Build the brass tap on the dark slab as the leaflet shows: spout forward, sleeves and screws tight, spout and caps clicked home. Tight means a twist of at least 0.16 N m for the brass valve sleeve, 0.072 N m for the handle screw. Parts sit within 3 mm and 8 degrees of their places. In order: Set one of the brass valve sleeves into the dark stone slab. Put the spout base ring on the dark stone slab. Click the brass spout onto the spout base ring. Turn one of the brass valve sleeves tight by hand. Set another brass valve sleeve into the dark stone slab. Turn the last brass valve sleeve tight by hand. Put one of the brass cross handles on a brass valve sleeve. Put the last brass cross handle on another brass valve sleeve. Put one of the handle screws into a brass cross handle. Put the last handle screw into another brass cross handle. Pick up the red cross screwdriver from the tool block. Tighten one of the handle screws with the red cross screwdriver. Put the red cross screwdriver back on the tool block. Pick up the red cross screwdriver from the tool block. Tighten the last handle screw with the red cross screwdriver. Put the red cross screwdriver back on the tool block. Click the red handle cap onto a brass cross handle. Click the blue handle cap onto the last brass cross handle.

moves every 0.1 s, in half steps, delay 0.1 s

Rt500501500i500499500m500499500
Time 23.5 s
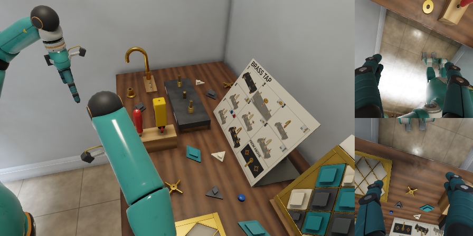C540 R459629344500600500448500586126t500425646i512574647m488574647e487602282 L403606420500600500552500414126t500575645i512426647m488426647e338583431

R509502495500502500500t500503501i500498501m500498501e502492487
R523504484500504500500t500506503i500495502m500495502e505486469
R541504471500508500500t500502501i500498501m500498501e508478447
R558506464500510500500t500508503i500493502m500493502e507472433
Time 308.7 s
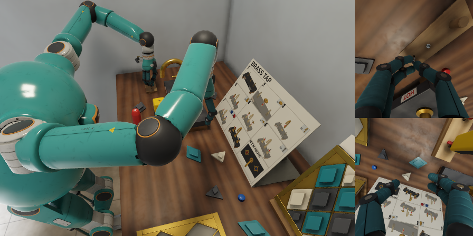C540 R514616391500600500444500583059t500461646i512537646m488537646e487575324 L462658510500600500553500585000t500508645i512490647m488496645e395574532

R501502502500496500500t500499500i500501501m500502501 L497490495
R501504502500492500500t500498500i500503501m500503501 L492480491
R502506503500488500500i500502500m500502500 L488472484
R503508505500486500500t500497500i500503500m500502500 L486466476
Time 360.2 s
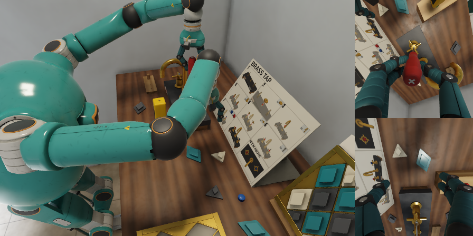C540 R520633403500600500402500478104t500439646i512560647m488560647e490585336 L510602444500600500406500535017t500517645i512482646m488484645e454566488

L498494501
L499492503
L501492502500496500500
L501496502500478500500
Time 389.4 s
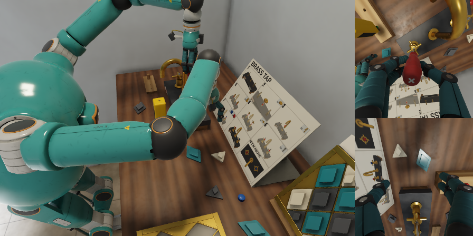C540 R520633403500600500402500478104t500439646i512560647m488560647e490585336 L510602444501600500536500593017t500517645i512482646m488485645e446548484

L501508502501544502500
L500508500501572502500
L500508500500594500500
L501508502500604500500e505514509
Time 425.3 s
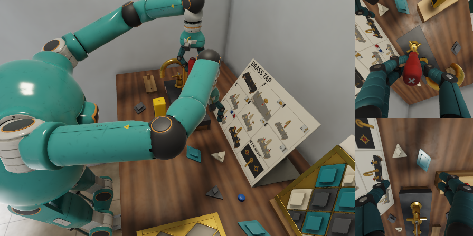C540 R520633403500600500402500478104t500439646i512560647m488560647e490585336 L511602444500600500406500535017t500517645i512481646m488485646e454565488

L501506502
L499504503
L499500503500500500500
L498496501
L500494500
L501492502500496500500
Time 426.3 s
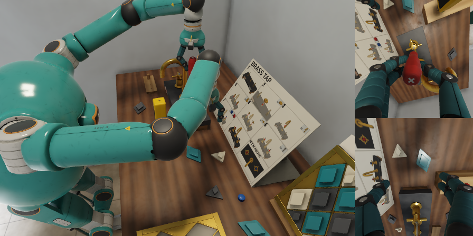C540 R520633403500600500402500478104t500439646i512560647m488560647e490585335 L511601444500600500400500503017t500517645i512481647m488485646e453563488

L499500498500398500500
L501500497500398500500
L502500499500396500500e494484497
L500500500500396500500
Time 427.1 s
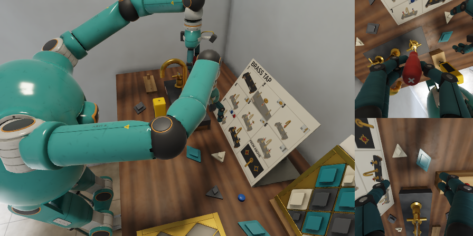C540 R520634403500600500402500478104t500439646i512560647m488560647e490585336 L511601444500600500496500400017t500517645i512481647m488485646e451558487

L500498500500396500500e494484494
L500500500500396500500
L498500501500396500500
L500496500500396500500
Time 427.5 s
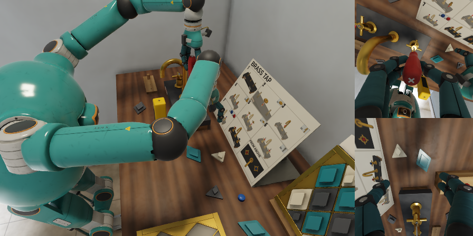C540 R520633403500600500402500478104t500439646i512560647m488560647e490585335 L511601444500600500568500427017t500517645i512481647m488485646e450555486

L500502500500398500500
L501502502500396500500e492482495
L501500502500396500500
L500498500500396500500
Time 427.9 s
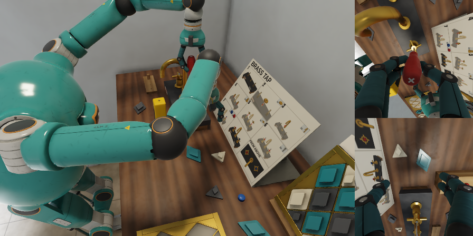C540 R520633403500600500402500478104t500439646i512560647m488560647e490585336 L511601444500600500600500496017t500517645i512481647m488485646e449552485

L498504501500396500500
L500500500500396500500
L498500501500396500500
L500500500500400500500e490480492
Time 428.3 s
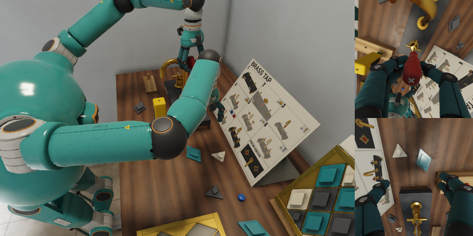C540 R520634403500600500402500478104t500439646i512560647m488560647e490585336 L511601444500600500573500568017t500517645i512481647m488485646e448550484

L500502500500418500500
L499500498500442500500
L499504498498468501500
hold
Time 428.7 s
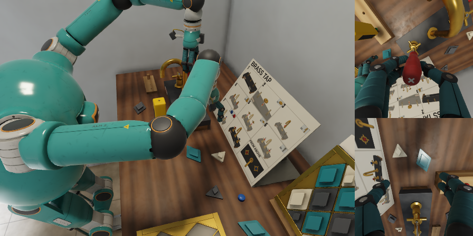C540 R520634403500600500402500478104t500439646i512560647m488560647e490585336 L510602444500600500535500594017t500517645i512481647m488485646e447547483

hold
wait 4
L502498499
hold
hold
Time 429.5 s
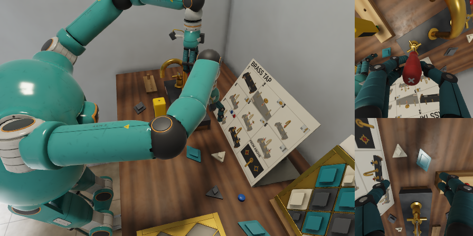C540 R520633403500600500402500478104t500439646i512560647m488560647e490585336 L511601444500600500535500594017t500517645i512481647m488485646e447547483

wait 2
L499504498
L500506500
L501506502
L499504503
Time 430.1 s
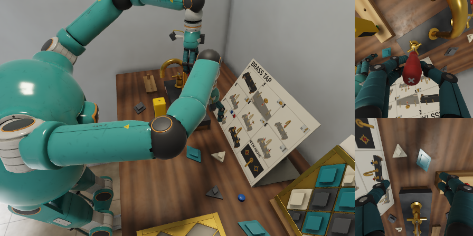C540 R520633403500600500402500478104t500439646i512560647m488560647e490585336 L511602444500600500535500594017t500517645i512481647m488485646e447547483

L498506501
L500508500
L500508500
L501510502
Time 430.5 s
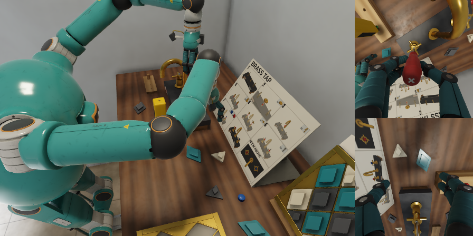C540 R520633403500600500402500478104t500439646i512560647m488560647e490585336 L510603444500600499535501594017t500517645i512481647m488485646e447547483

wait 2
L501510502502542499500
L502510499502586499500
L500510500501604502500
L501510502501606502500
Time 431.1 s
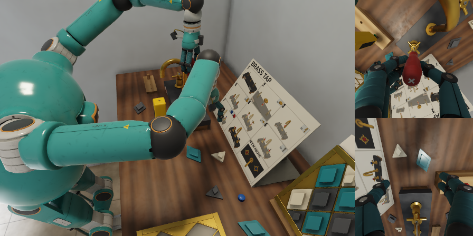C540 R520634403500600500402500478104t500439646i512560647m488560647e490585336 L510603444501600500569500572017t500517645i512481646m488485646e448550485

L503510501500606500500
L501510502500604500500e506514506
L501510502500604500500
L501510502500598500500
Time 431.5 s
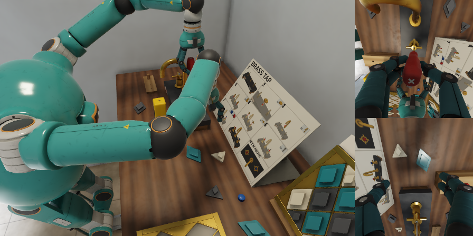C540 R520634403500600500402500478104t500439646i512560647m488560647e490585336 L510603444500600500600500502017t500517645i512481646m488485646e449553486

L501510502500562500500
hold
L501510502501504502500
hold
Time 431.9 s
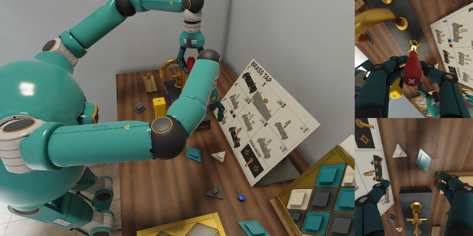C540 R520633403500600500402500478104t500439646i512560647m488560647e490585336 L510603444500600499594499466017t500517645i512481646m488485646e449554486

hold
L501510502500544500500
L501510502500588500500
L501510502500604500500
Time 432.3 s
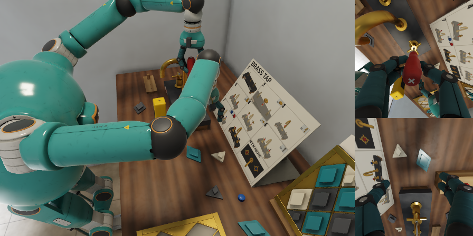C540 R520633403500600500402500478104t500439646i512560647m488560647e490585336 L510603444500600500584500446017t500517645i512481646m488485646e450556487

L500510500500606500500e505512504
L500510500500604500500
L501510502501606502500
L503510501501604502500
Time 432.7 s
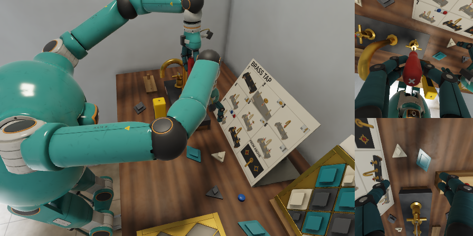C540 R520633403500600500402500478104t500439646i512560647m488560647e490585335 L510603444501600500521500402017t500517645i512481646m488485646e451558488

L502510499500598500500
L500510500500562500500
L501510502501524502500
L501510502
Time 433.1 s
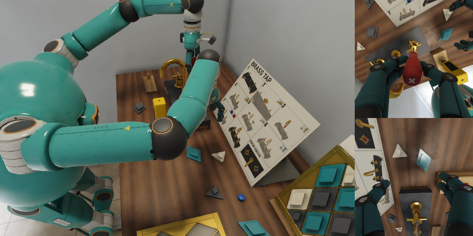C540 R520633403500600500402500478104t500439646i512560647m488560647e490585335 L510603444501600500466500406017t500517645i512481646m488485646e452560488

hold
L501510502498506501500
L501510502498542501500
L501510502501582502500e502508503
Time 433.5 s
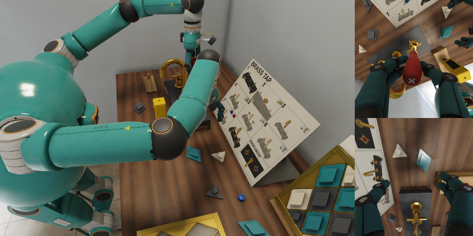C540 R520633403500600500402500478104t500439646i512560647m488560647e490585335 L511603444501600500459500409017t500517645i512481646m488485646e452561488

L500510500501602502500
L500510500500606500500
L501510502500606500500
L501510502501604502500
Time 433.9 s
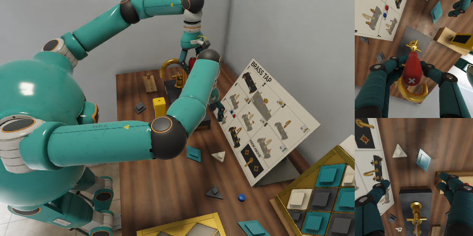C540 R520634403500600500402500478104t500439646i512560647m488560647e490585336 L510603444501600500408501460017t500517645i512481646m488485646e453563489

L503510501501606502500
L502510499501598502500e504510500
L500510500501560502500
L501510502501524502500
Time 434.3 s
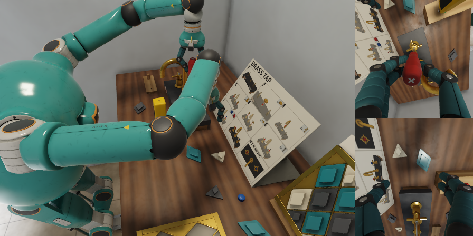C540 R520634403500600500402500478104t500439646i512560647m488560647e490586335 L511603444501600500405501530017t500517645i512481646m488485646e453564488

hold
L501510502
hold
L500508500
L500504500t500484494m500508497
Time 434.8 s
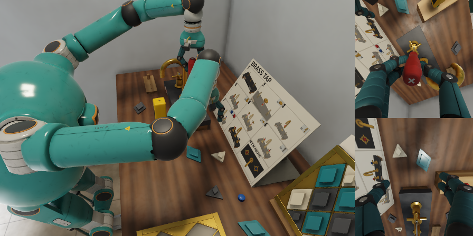C540 R520633403500600500402500478104t500439646i512560647m488560647e490586335 L511602444500600500406500535017t500517645i512481646m488485646e453564488

L500500500
L500496500
L498492501
L498492501500496500500
L500496500500478500500
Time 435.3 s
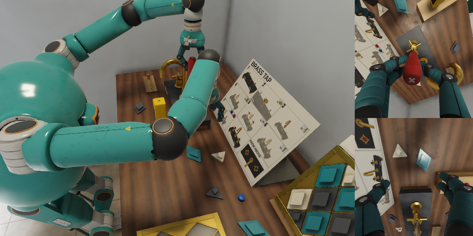C540 R520633403500600500402500478104t500439646i512560647m488560647e490586335 L510601444500600500406500534017t500518645i512481647m488485646e453564488

L502498499500454500500
L501500497500428500500
L499500498500408500500
L500500500500400500500e493486500
